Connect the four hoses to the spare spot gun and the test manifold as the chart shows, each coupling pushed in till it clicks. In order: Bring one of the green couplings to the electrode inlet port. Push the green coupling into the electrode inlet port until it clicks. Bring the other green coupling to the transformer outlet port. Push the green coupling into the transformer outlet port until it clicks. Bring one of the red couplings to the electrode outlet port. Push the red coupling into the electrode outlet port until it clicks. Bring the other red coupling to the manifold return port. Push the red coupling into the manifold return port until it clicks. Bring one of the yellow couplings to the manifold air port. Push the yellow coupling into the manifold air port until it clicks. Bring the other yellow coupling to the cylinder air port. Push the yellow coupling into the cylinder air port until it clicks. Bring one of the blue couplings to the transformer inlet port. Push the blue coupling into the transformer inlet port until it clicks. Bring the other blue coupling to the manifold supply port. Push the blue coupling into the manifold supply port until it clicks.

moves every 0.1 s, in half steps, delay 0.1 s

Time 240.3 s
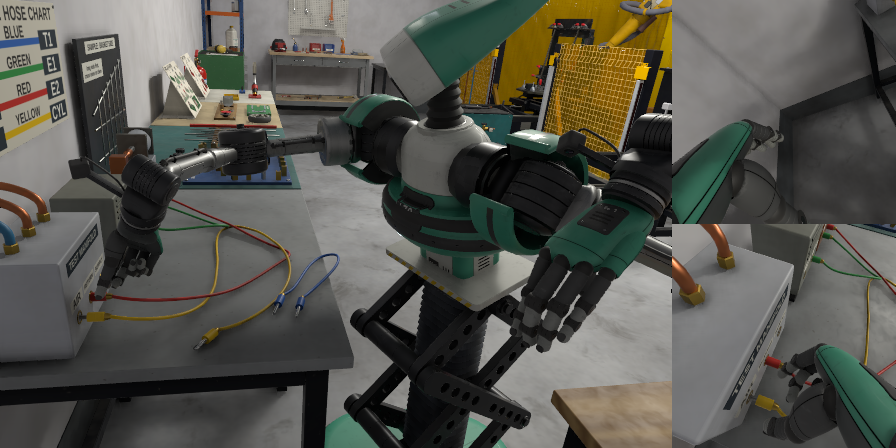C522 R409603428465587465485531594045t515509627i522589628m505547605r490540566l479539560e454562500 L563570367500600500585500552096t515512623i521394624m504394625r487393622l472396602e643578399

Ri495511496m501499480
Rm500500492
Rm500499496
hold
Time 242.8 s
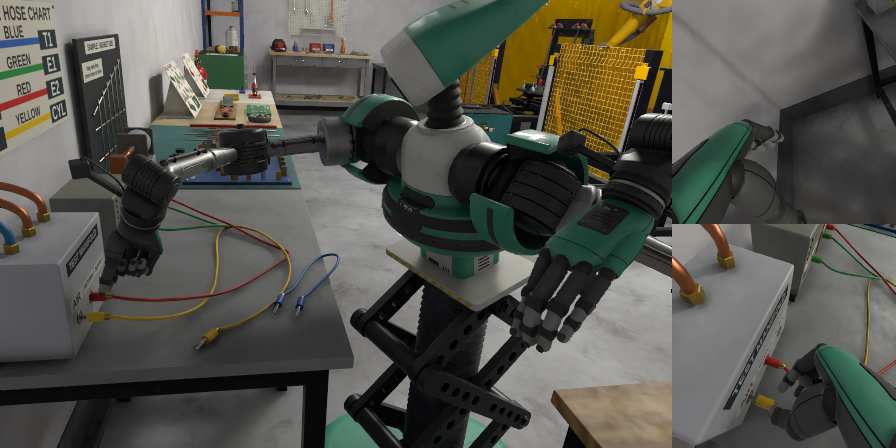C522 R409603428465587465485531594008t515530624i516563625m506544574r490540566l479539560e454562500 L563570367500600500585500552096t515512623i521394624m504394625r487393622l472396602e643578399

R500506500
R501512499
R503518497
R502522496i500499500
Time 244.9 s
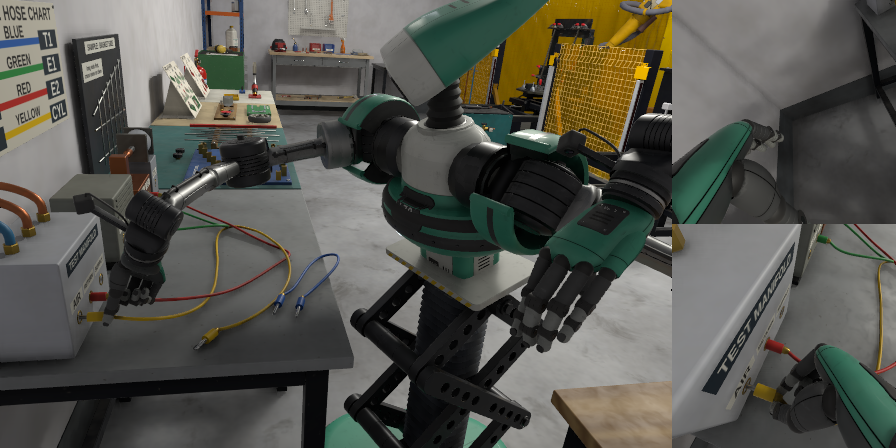C522 R410616426465587465485531594000t515535625i516557627m506543574r490540566l479539559e455567498 L563570367500600500585500552096t515512623i521394624m504394625r487393622l472396602e643578399

Rt501515495i502485494m500500497r500500497l500500498
Rt502517495i503484494l501500497
Rt502516495m500500497r500500497
Rt501513497i502487496m500500497r500500497l501501497
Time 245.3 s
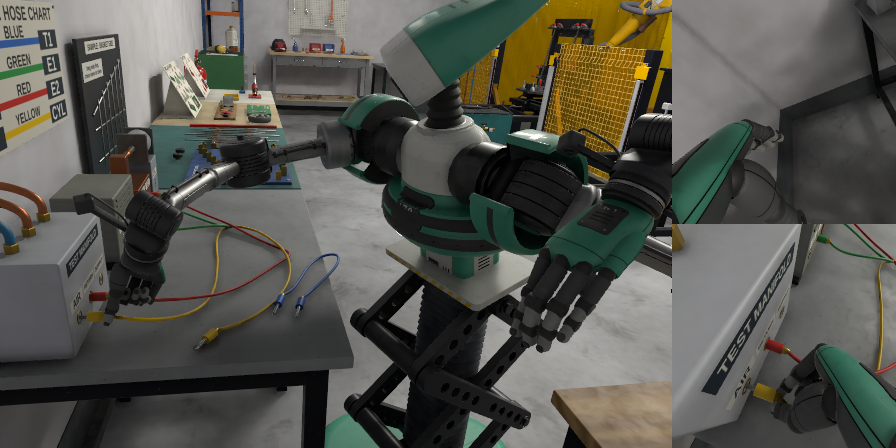C522 R410616426465587465485531594000t514536624i516555626m506544572r490540564l479539558e455567498 L563570367500600500585500552096t515512623i521394624m504394625r487393622l472396602e643578399

Rm500500497r500500497
Rt501513496m500500497r500500497l500500498
Rt502514496i503485495m500500497r500500497l500500498
Rt502511497i502488496m500500497l500500498
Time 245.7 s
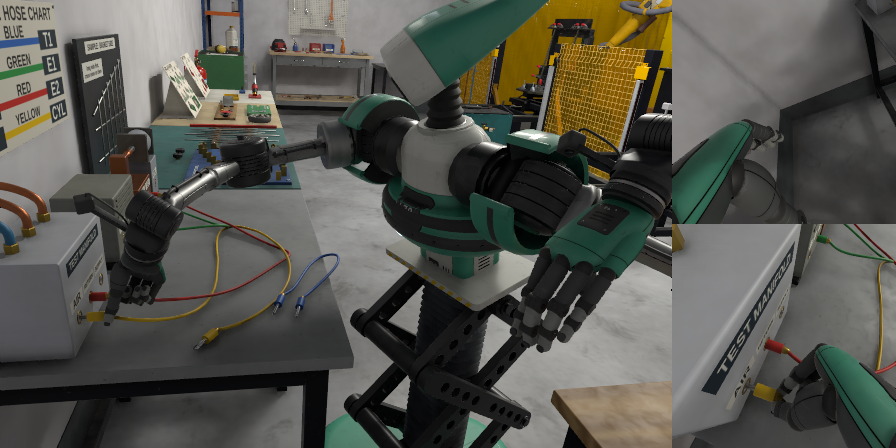C522 R410616426465587465485531594000t514536625i516555627m506544568r490540560l479540555e455567498 L563570367500600500585500552096t515512623i521394624m504394625r487393622l472396602e643578399

Rt502513496i502486495m500500497r500501498l500501498
R492498499t502517494i502482493
R485498498m500501498r500501498l500501499
R480498499t503520493i504480492r499501499l500501499
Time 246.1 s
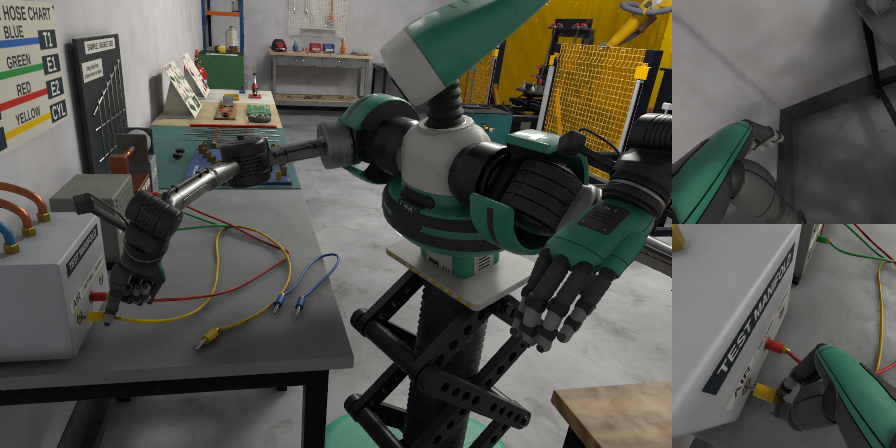C522 R410616426465587465485531594000t514537625i516555626m506544565r490541558l479541552e455567498 L563570367500600500585500552096t515512623i521394624m504394625r487393622l472396602e643578399

R480498499t504522492i504477491r499501499
R483498499t506524491i505474489r500501499
R483498499t507526489i505472487r500501499
R483498499t508529487i506469485r500501499
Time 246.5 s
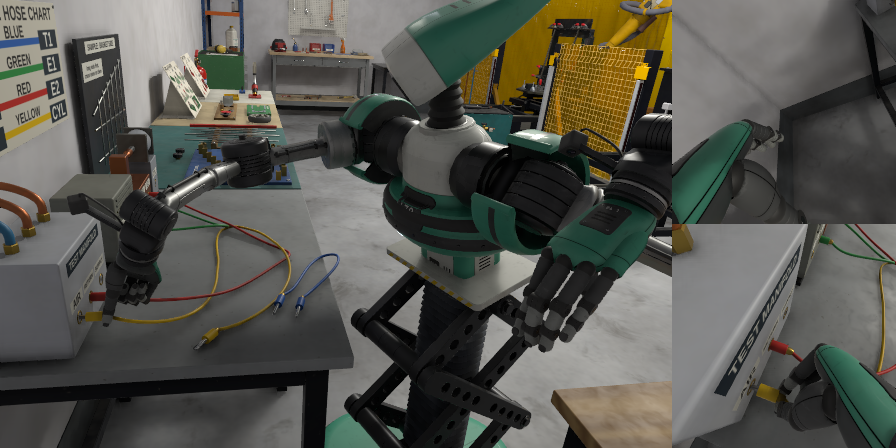C522 R409616425465587466485531594000t510538624i516555626m506545563r490542557l478542551e456567497 L564570367500600500585500552096t515512623i521394624m504394625r487393622l472396602e643578399

R482498500
R482498500500500503500
R480498499
R482498500
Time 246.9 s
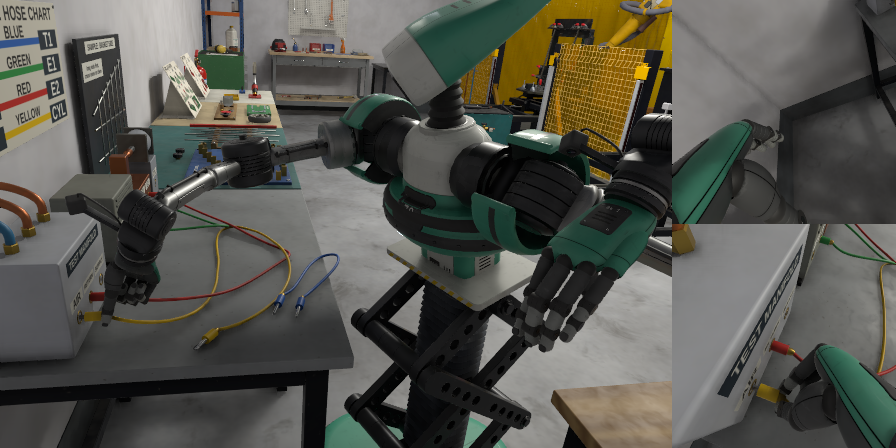C522 R408616425465587466485531594000t510539624i516554626m506545563r490543556l478542551e456567496 L564570367500600500585500552096t515512623i521394624m504394625r487393622l472396602e643578399

R482498500
hold
R483498502
R482498500
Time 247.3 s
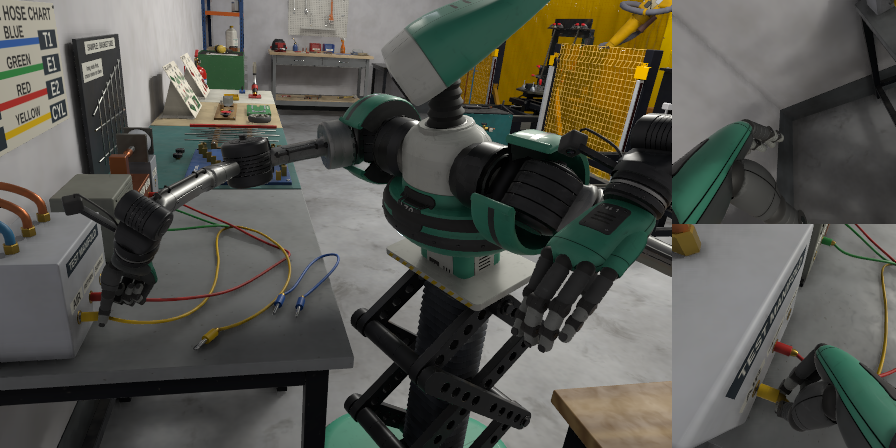C522 R407616425465587466485531594000t510539624i516554626m506545563r490543556l478542551e456567496 L564570367500600500585500552096t515512623i521394624m504394625r487393622l472396602e643578399

R482498500
R482498500
hold
R482498500
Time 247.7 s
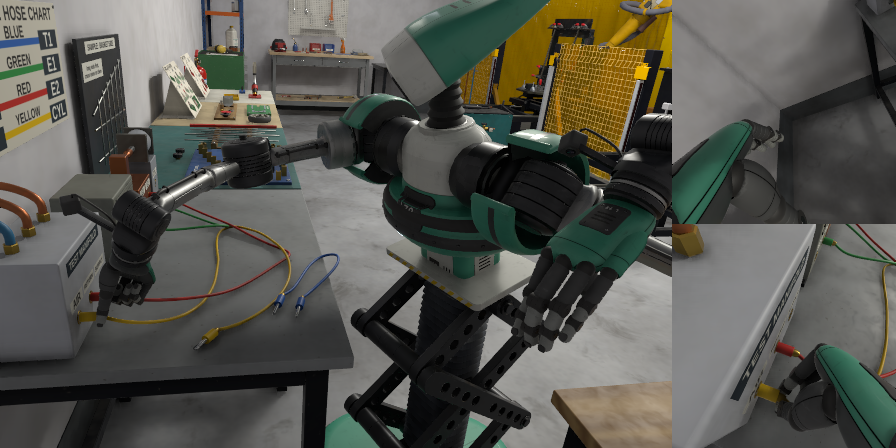C522 R406616425465587466485531594000t510539624i516554626m506545563r490543556l478542551e456567495 L564570367500600500585500552096t515512623i521394624m504394625r487393622l472396602e643578399

R482498500
hold
hold
R486498502
R491498502
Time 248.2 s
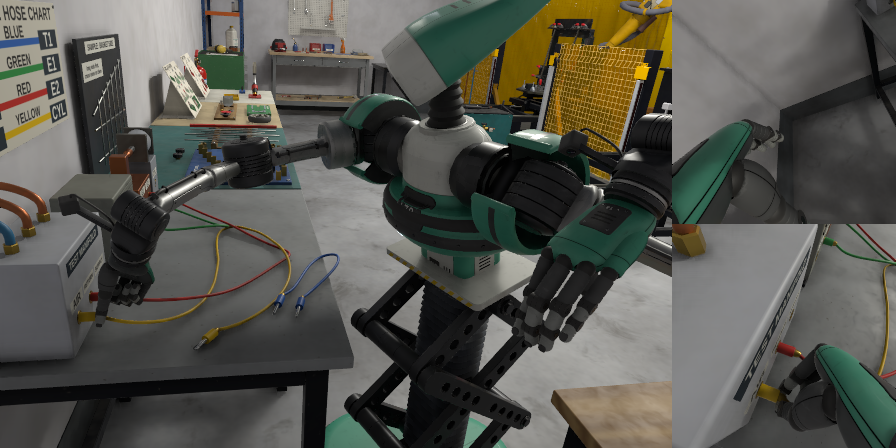C522 R406616425465587466485531594000t510539624i516554626m506545563r490543556l478542551e456567495 L564570367500600500585500552096t515512623i521394624m504394625r487393622l472396602e643578399

R497498503
R501498504
R507496505
R508496503
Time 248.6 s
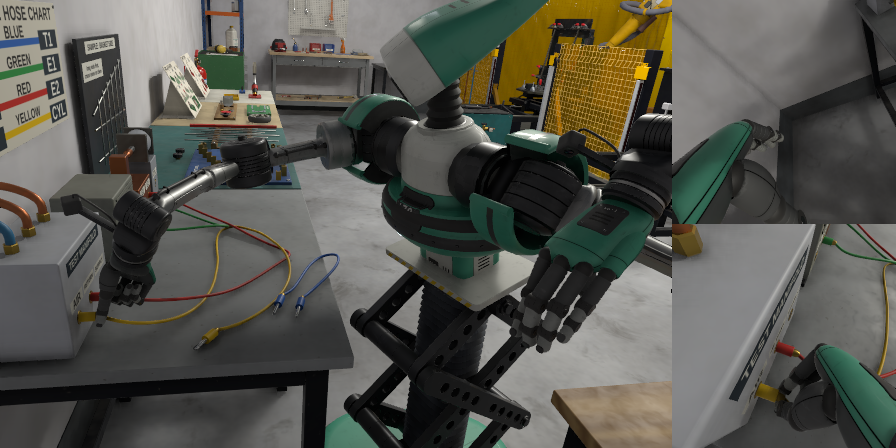C522 R406616425465587466485531594000t511539624i516553626m506545563r490543556l478542551e456567496 L563571367500600500585500552096t515512623i521394624m504394625r487393622l472396602e643578399

R508496503
hold
R505496503
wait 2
R504496502
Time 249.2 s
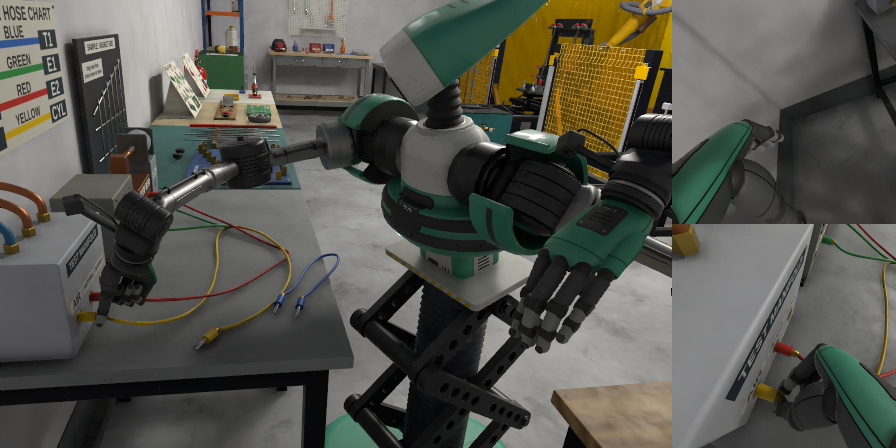C522 R407616425464587466485531594000t512539624i517553626m506545563r490543556l478542551e456567497 L563571367500600500585500552096t515512623i521394624m504394625r487393622l472396602e643578399

hold
hold
hold
R501498501
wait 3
R501498501
hold
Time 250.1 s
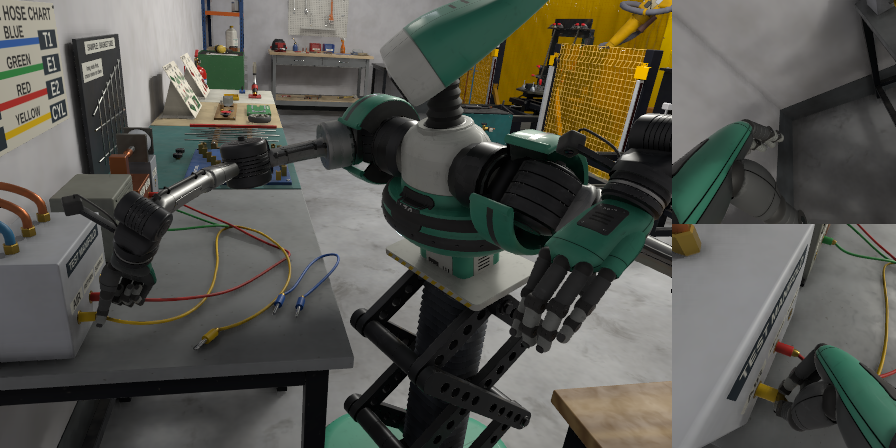C522 R407617425465587466485531594000t512539624i517553626m506545563r490543556l478542551e456567496 L563571367500600500585500552096t515512623i521394624m504394625r487393622l472396602e643578399

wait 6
Rt506528488i505471486
Rt506521491i504479490m500500501r500500502l500500501
Rt504505497i500497497m500500506r500498506l501497503
Rt504492500i499510500r500498505l501498505
R501498501t503490501i498512500m500498506r500499507l500499504
Rt502490501i498513500m500499504l500500503
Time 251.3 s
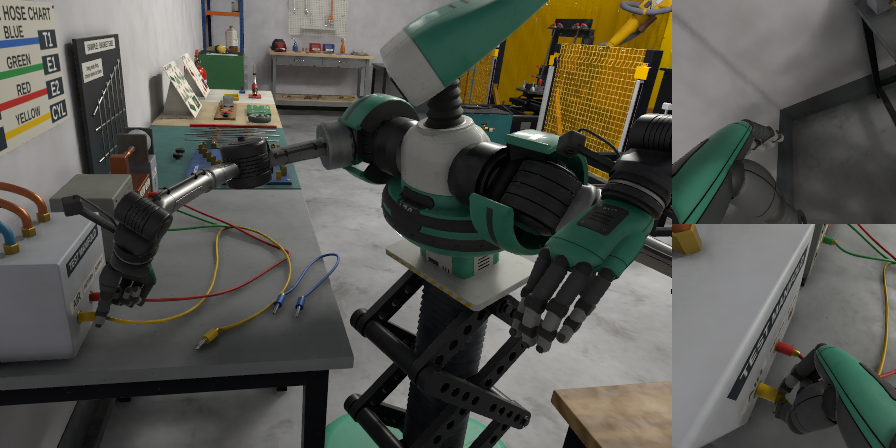C522 R407617425465587466485531594000t514536624i516555625m506544568r490541561l479539554e456567496 L563571367500600500585500552096t515512623i521394624m504394625r487393622l472396602e643578399

Rt500495500i499505500m500499504r500499503
Rt500499500i500501500r500500502l500500502
Rt500501500m500500502r500500501
Rl500500502
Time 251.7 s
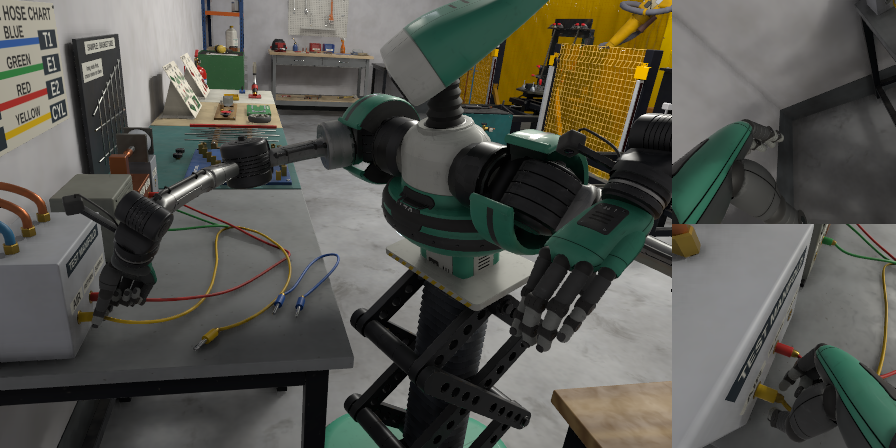C522 R407616425464587466485531594012t515528624i515566625m506543573r490540566l479539558e456567496 L563571367500600500585500552096t515512623i521394624m504394625r487393622l472396602e643578399

Rt500501500
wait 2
R507490505
R515478511t500498500i500501500
R519468512501496499500
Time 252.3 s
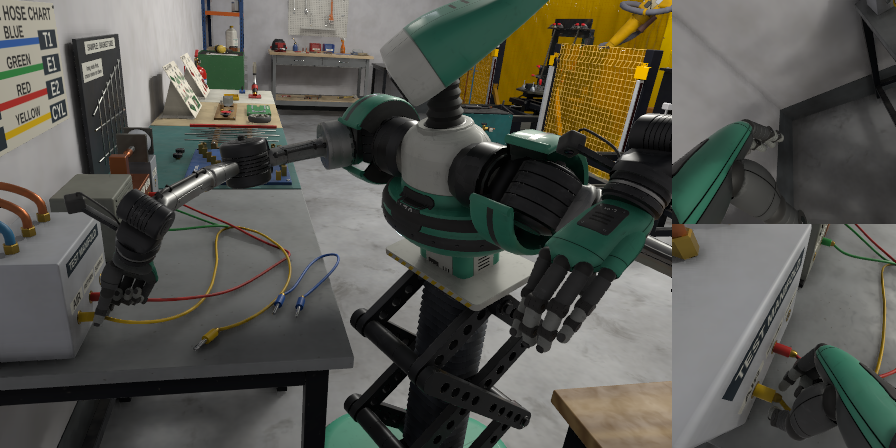C522 R408615426464587466485531594011t515529624i515565625m506543574r490540566l478539559e455567497 L563571367500600500585500552096t515512623i521394624m504394625r487393622l472396602e643578399

R523466511504492499500t500497500i500502500
R528468505509486498500i500502500
R530472500510482496500t500498500i500502500
R533474495509482498500i500502500
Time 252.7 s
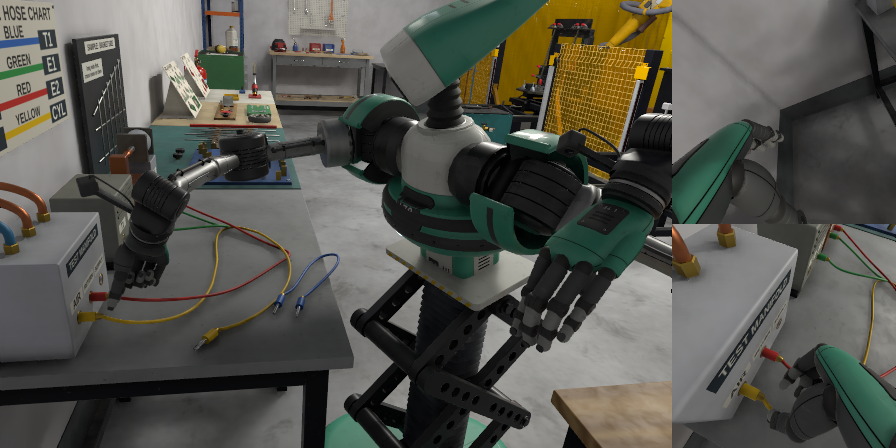C522 R413608428468589467477527594015t515526625i515567625m506543574r490540566l478539559e454565501 L563570367500600500585500552096t515512623i521394624m504394625r487393622l472396602e643578399

R533478495509484498500t500498500i500502500
R527484492507488499500
R520490493504492499500
R512494495
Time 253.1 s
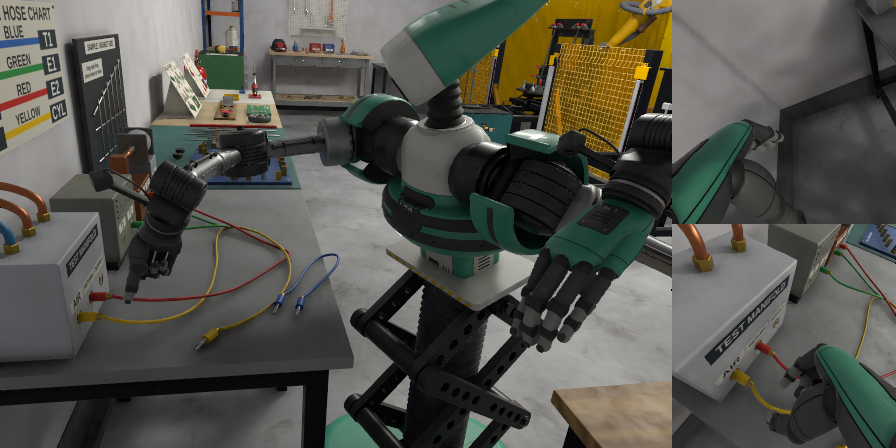C522 R420604426472591468468522592017t515524624i515569625m506543574r490540566l478539559e454563500 L563570367500600500585500552096t515512623i521394624m504394625r487393622l472396602e643578399

hold
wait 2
Rt500499500i500502500
Rt500492502i501511502m499501512
Rt500479502i503522502m498513534
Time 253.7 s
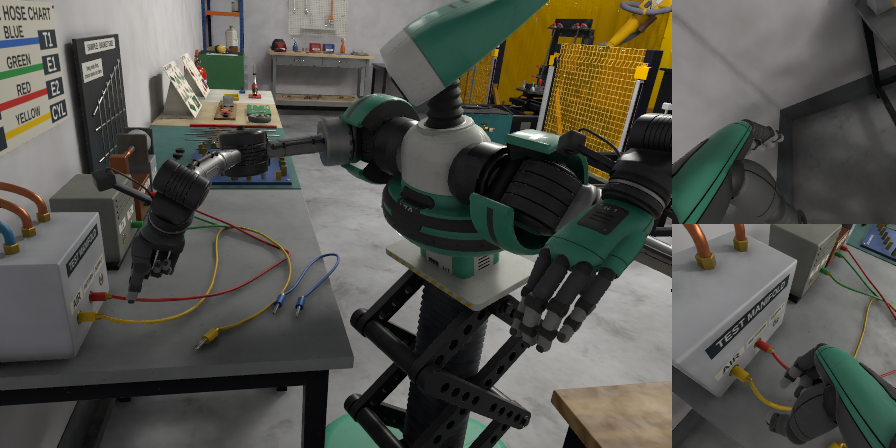C522 R421604426473591468467522592018t515524624i515570625m506543574r490540566l478539559e454563500 L563570367500600500585500552096t515512623i521394624m504394625r487393622l472396602e643578399

Rt500470499i505526500m499543546
Rt500474496i506522497m499554535
Ri505514496m502546514
Rm502525502
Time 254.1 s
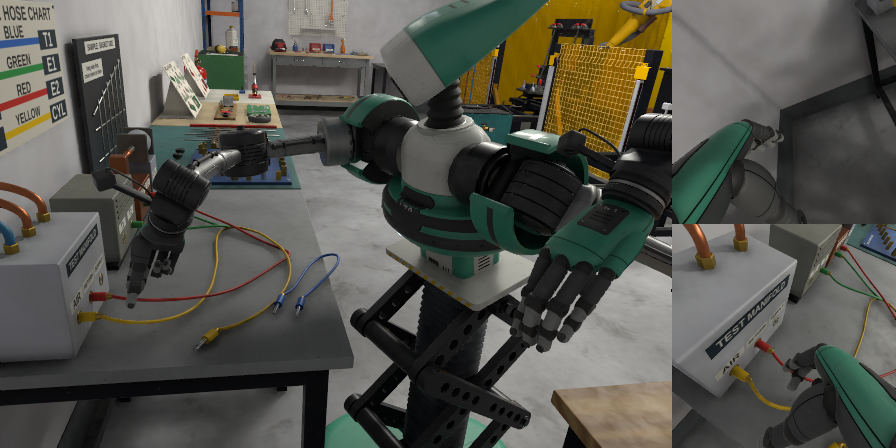C522 R421604426473591468467522592081t515494625i521599626m505581624r490540566l478539559e454563500 L563570367500600500585500552096t515512623i521394624m504394625r487393622l472396602e643578399

hold
hold
R500500500
R500500500500498500500t500502501i501502499m500498499
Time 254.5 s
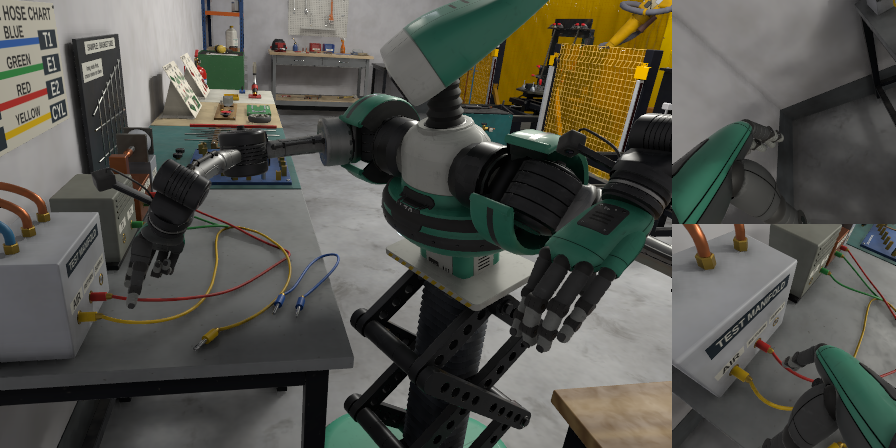C522 R421604426473591468467522592096t515488623i523602626m506606626r490540566l478539559e454563500 L563570367500600500585500552096t515512623i521394624m504394625r487393622l472396602e643578399

R507500499503494500500
R514500501507488499500t500506502i501500500m500498500
R523500501509482498500
R528502502511478498500t501509502m500496501r500500499l500500499e497492505
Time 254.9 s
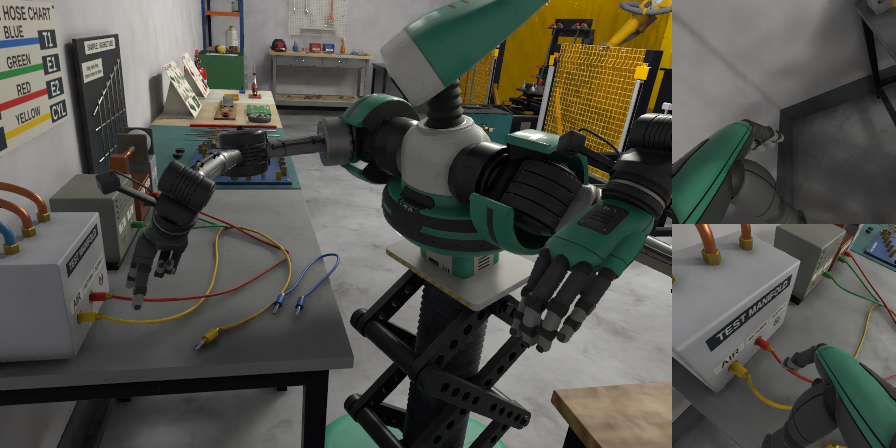C522 R423604426476592470461519590094t515492624i524599626m506604625r490540566l478539559e454563500 L563570367500600500585500552096t515512623i521394624m504394625r487393622l472396602e643578399

R531504502511476498500t500502500i500503499m500497500r500499500l501500500
R531504502511474498500t500503500i500498499m500493500r500499500e497484505
R530506503513474497500t500502499i500493499m500490500r500500501l500500501e498474504
R530506503513476497500t500505500m500494500r500501500e499470501
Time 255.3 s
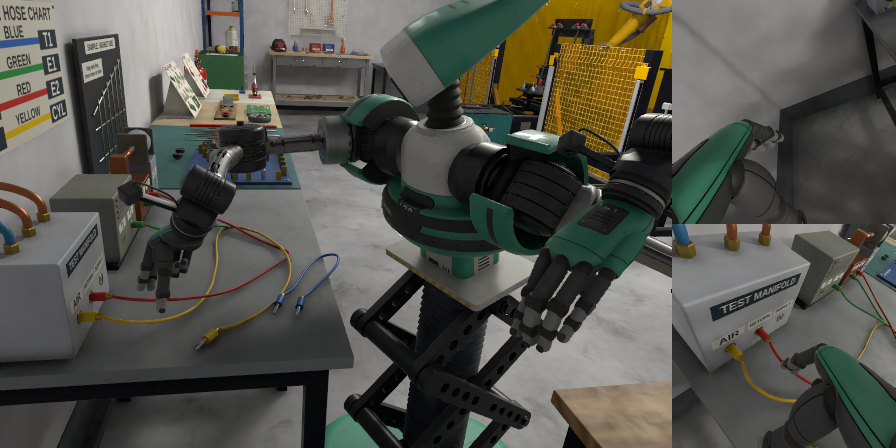C522 R430605427482595474445512583084t515497625i524596627m506598625r490540566l479539559e453561502 L563570367500600500585500552096t515512623i521394624m504394625r487393622l472396602e643578399

R531508502513476497500t500509500i500497498m500495500e499472501
R530508500513476497500t500506500i500494499m500493500e500472500
R528508502513476497500t500509500i500491500m500490500e501470499
R530510503511476498500t500503500i500498500m500497500l500500499e501472499
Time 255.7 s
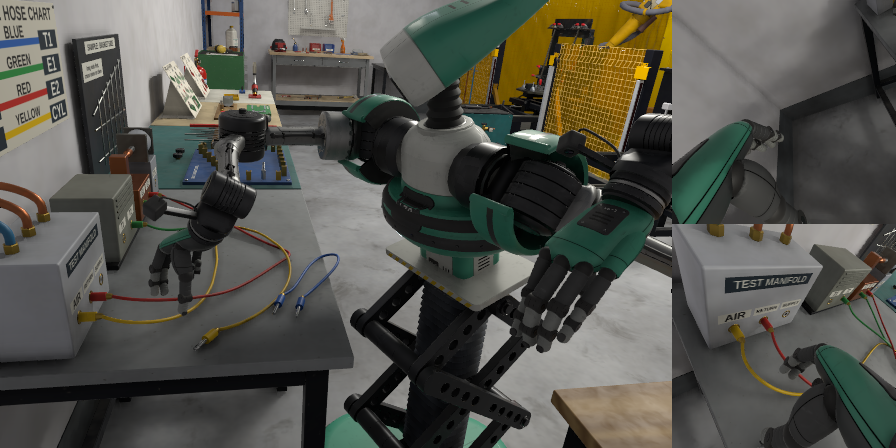C522 R436607427488597481431506572067t515506625i524588626m506588625r490541566l479539560e453555502 L563570367500600500585500552096t515512623i521394624m504394625r487393622l472396602e643578399

R531514502511476498500t500499500i500499500m500499500
R531516502513476497500t500503500i500495500m500495500
R528520502513476497500t500509500i500489500m500488500l501500500
R528526505513476497500t500510500i500489500m500488500
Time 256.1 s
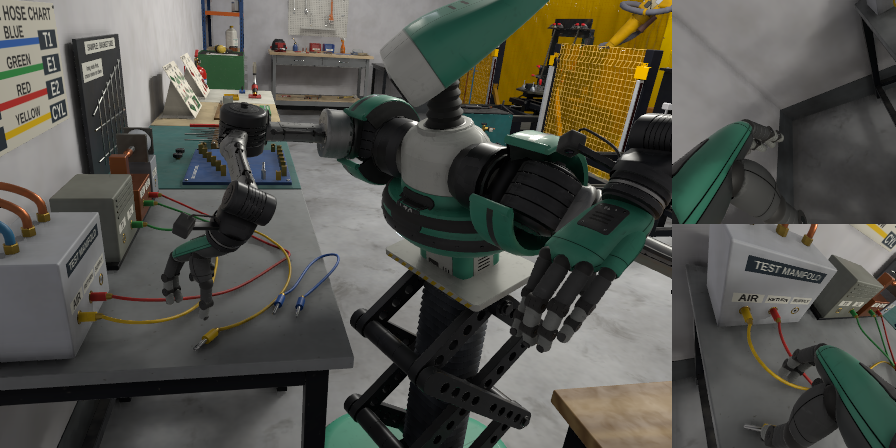C522 R442610428492599487421502561061t515508625i524584626m506584626r490541566l478539559e453551502 L563570367500600500585500552096t515512623i521394624m504394625r487393622l472396602e643578399

R527526503510478496500t500510500i500489500m500489500
R524524503509480498500t500510500i500494500m500495500e502500496
R518520503509484498500t500509500i500494500m500495500
R514514501506488498500t500506499i500495499m500495499r500500499
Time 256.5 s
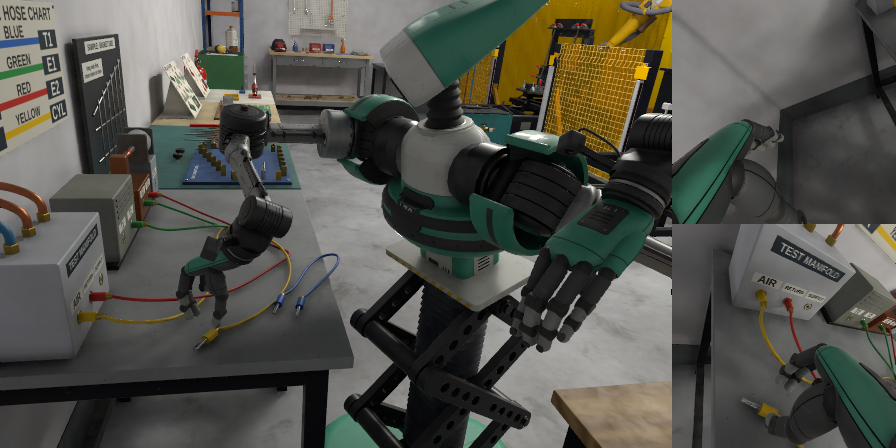C522 R449616429496600495411499545032t515523625i524570626m506570626r490541566l479539559e453552501 L563570367500600500585500552096t515512623i521394624m504394625r487393622l472396602e643578399

Rt500502500i500498500m500498500r500499500
Rt500501500
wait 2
R500500500r500501500
R500500497 B500499500
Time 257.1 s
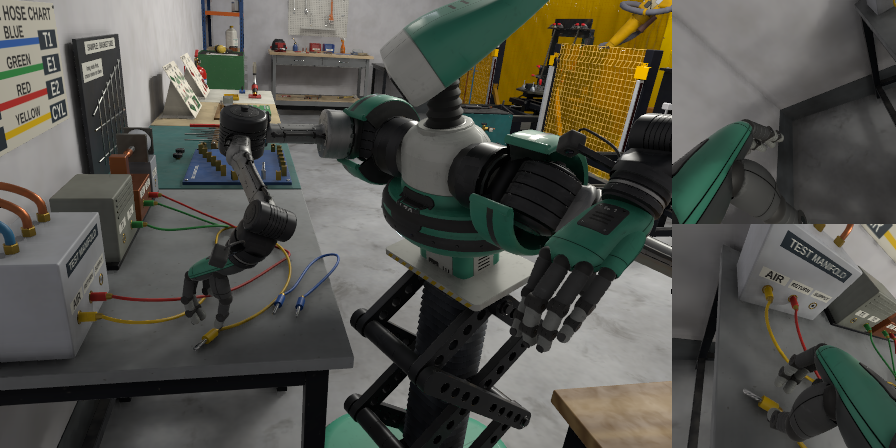C522 R450617429497600497409499542026t515527625i524567626m506567626r490540566l479539559e453553501 L563570367500600500585500552096t515512623i521394624m504394625r487393622l472396602e643578399

R502500493 B499497500
R502500490 B498495500
R502498487 B497494500
R502498485 B496492500
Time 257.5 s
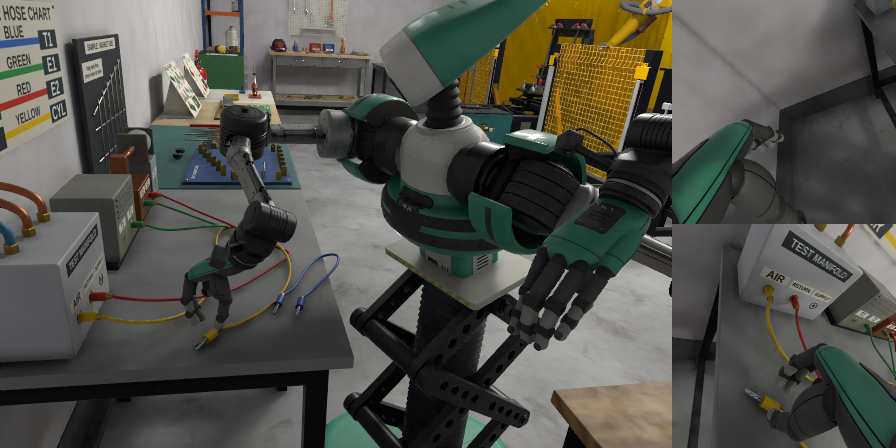C522 R450618429497600497409499542026t515527625i524567626m506567626r490540566l479539559e454553500 L563571369500600500585500552096t515512623i521394624m504394625r487393622l472396602e643578400

R504500480 B496490500
R504500478 B496489500
R504500475 B495488500
R505498472 B494487501
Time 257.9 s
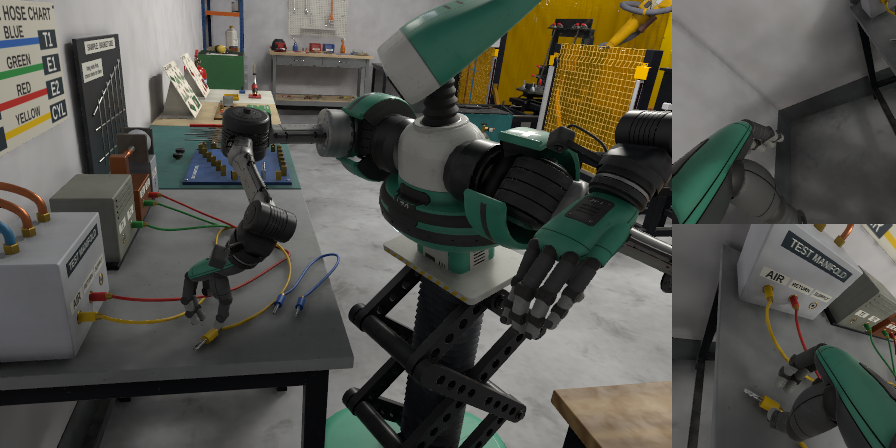C522 R450618429497600497409499542026t515527625i524567626m506567626r490540566l479539559e454554501 L562570373500600500585500552096t515512623i521394624m504394625r487393622l472396602e642578405

R506498471 B494486501
R505498469 B494485500
R503500468 B494485500
R503500470 B494485500
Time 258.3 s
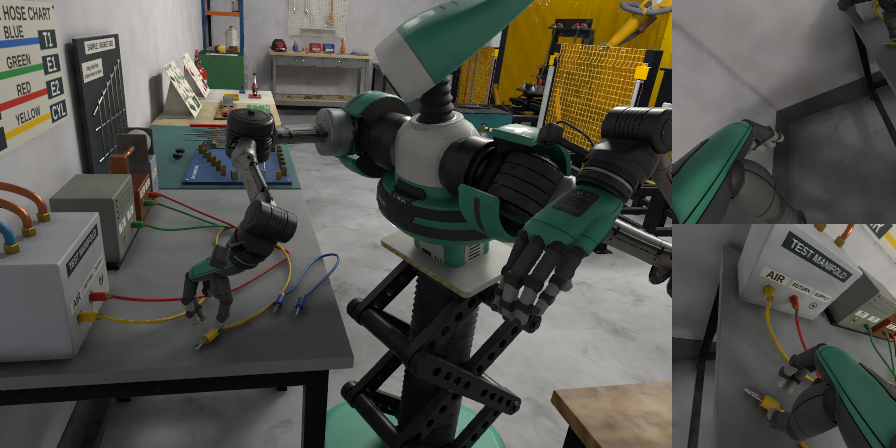C522 R450618429497600497409499542026t515527625i524567626m506567626r490540566l479539559e456554501 L562570380500600500585500552096t515512623i521394624m504394625r487393622l472396602e642578411

R506500471e517496471 B494486500
R506498471 B494486500
R505498472 B495487500
R504500475 B495488501
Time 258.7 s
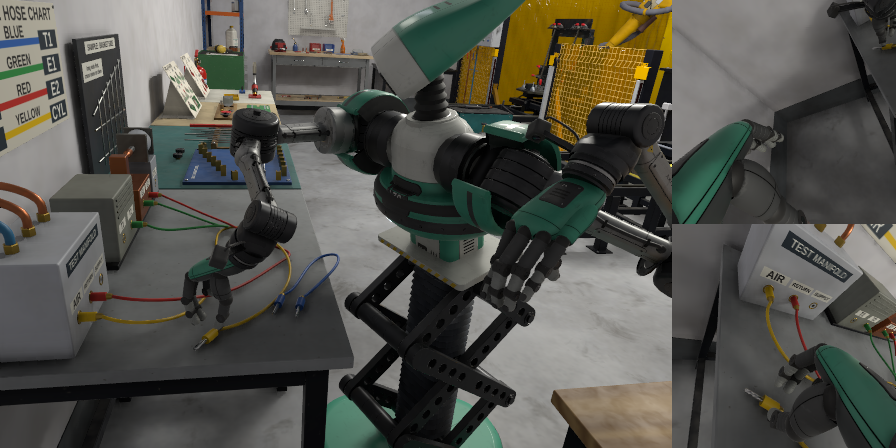C522 R450617429497600497409499542026t515527625i524567626m506567626r490540566l479539559e459554502 L561570387500600500585500552096t515512623i521394624m504394625r487393622l472396602e640578418

R501500477 B496489501
R503500479 B496490500
R504500483 B497492500
R504500489 B497494500
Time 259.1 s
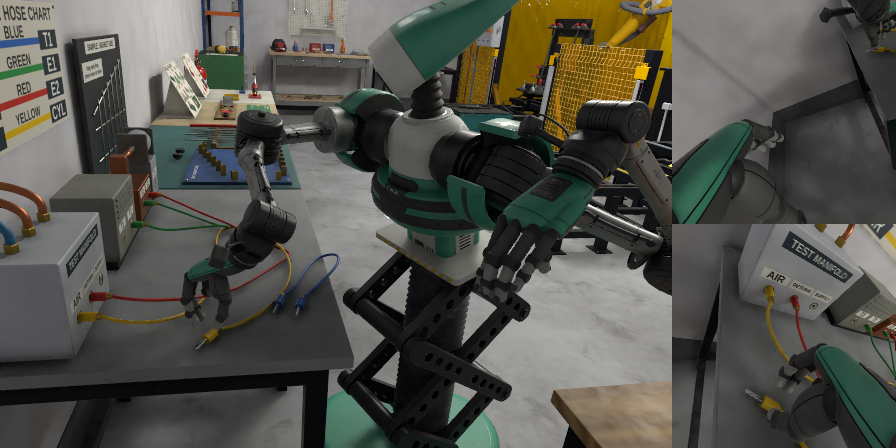C522 R450618429497600497409499542026t515527625i524567626m506567626r490540566l479539559e461555502 L560570391500600500585500552096t515512623i521394624m504394625r487393622l472396602e640578423

R502498490 B498496500
hold
hold
hold
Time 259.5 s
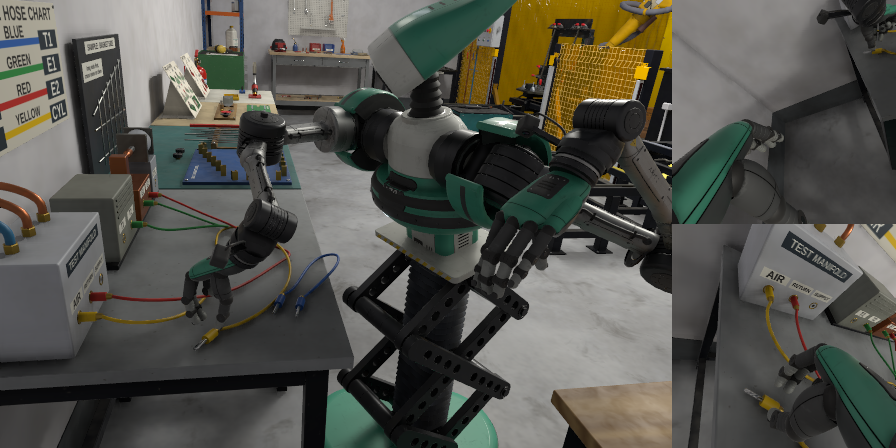C522 R450617429497600497409499542026t515527625i524567626m506567626r490540566l479539559e462556503 L560570393500600500585500552096t515512623i521394624m504394625r487393622l472396602e639578425

R500502500
R499504499500498500500
R497508497501496501500e499514501
R499510499
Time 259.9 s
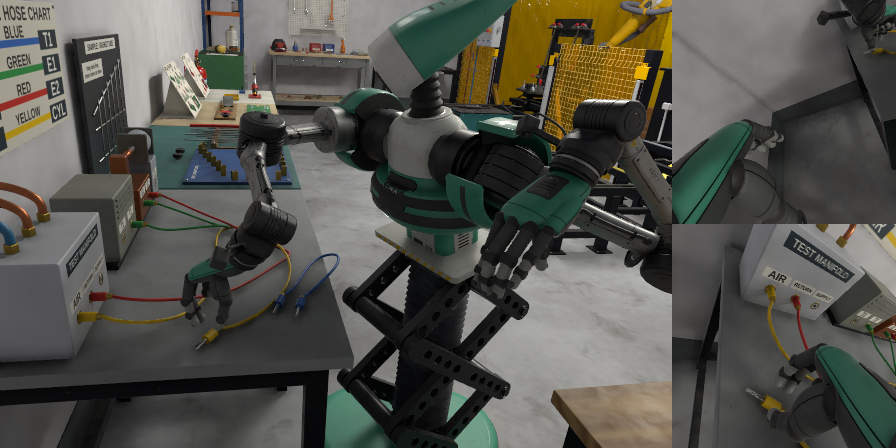C522 R450618428497600497409499541026t515527625i524567626m506567626r490540566l479539559e462556503 L560570393500600500585500552096t515512623i521394624m504394625r487393622l472396602e639578425

R500510500
R500508500
R501512501e500516503
R501512501
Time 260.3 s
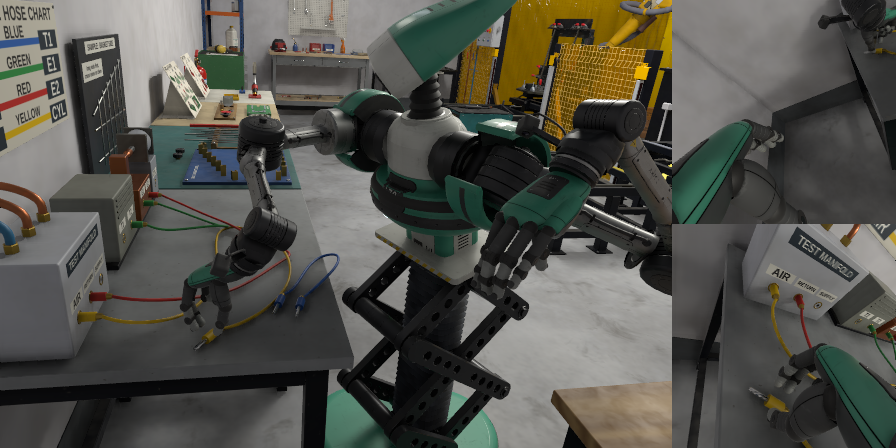C522 R450621428497600497408498540026t515527625i524567626m506567626r490540566l479539559e462558502 L560570393500600500585500552096t515512623i521394624m504394625r487393622l472396602e639579425

R499510501e500520503
R500510500
R501510501
Re500512503
